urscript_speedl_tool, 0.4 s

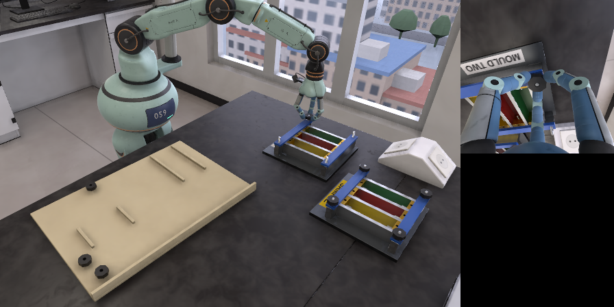R 294 651 1163, 0 100 0, 99 0 11, 25, tips 0 -20 147, 18 10 146, -18 11 147. Base. Camera 733, 0 58 82, 100 0 0

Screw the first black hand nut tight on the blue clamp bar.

speedl(in_tool([-0.001, -0.002, 0.000, 0.00, 0.00, 2.09]), a=5)
rq_move(237)
set_thumb([0.000, 0.000, 0.000])
set_index([0.000, 0.000, 0.000])
set_middle([0.000, 0.000, 0.000])
set_base([0.000, 0.000, 0.000])
